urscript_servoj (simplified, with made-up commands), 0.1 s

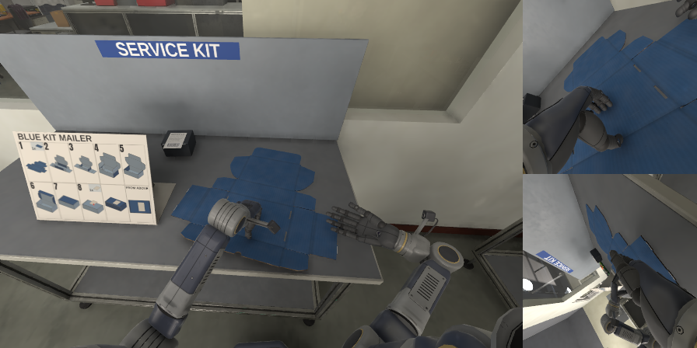R joints 20 12 34 81 83 -108 69, 443 -267 995, 28 78 56, 59 32 -74, 28, tips 55 104 74, 26 141 100, 4 154 102, -18 145 97, -39 120 88. L joints -1 19 -31 97 1 -77 15, 480 7 868, -1 0 -100, -94 33 1, 59, tips 15 -10 124, 21 -85 125, 4 -85 125, -12 -85 122, -27 -84 111. Torso joints 611. Base. Camera 113 -5 1475, 71 -3 -71, -5 -100 0
right: servoj([0.3492, 0.2157, 0.5848, 1.4072, 1.4549, -1.8853, 1.2088])
right: rq_move(179)
right: set_thumb([0.055, 0.104, 0.074])
right: set_index([0.026, 0.141, 0.100])
right: set_middle([0.004, 0.154, 0.102])
right: set_ring([-0.018, 0.145, 0.097])
right: set_little([-0.039, 0.120, 0.088])
left: servoj([-0.0237, 0.3276, -0.5473, 1.6921, 0.0150, -1.3487, 0.2700])
left: rq_move(97)
left: set_thumb([0.015, -0.010, 0.124])
left: set_index([0.021, -0.085, 0.125])
left: set_middle([0.004, -0.085, 0.125])
left: set_ring([-0.012, -0.085, 0.122])
left: set_little([-0.027, -0.084, 0.111])
set_torso([0.611])
set_base([0.000, 0.000, 0.0000])

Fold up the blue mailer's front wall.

right: servoj([0.3490, 0.2151, 0.5849, 1.4097, 1.4559, -1.8855, 1.2109])
right: set_index([0.027, 0.144, 0.096])
right: set_middle([0.004, 0.153, 0.103])
right: set_little([-0.040, 0.123, 0.085])
left: servoj([-0.0091, 0.2781, -0.5516, 1.7295, 0.0076, -1.3400, 0.2404])
left: rq_move(99)
left: set_thumb([0.016, -0.010, 0.124])
left: set_middle([0.004, -0.084, 0.125])
left: set_little([-0.028, -0.088, 0.109])
